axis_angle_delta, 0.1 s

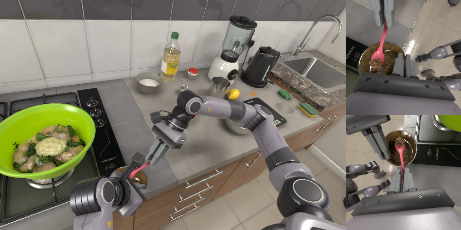R 437 -284 113, 26 54 -80, 87 -49 -5, 11. L 429 -189 86, -28 -54 -80, -88 48 -2, 8. Camera 357 43 624, 11 -73 -68, -94 -30 17

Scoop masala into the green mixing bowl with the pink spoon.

right position: -0.5 -0.9 0.6; rotation: 0.62 -0.78 0.00 1.5; gripper: 0.0
left position: 0.0 0.0 0.0; rotation: -0.43 -0.90 0.00 0.1; gripper: 0.0
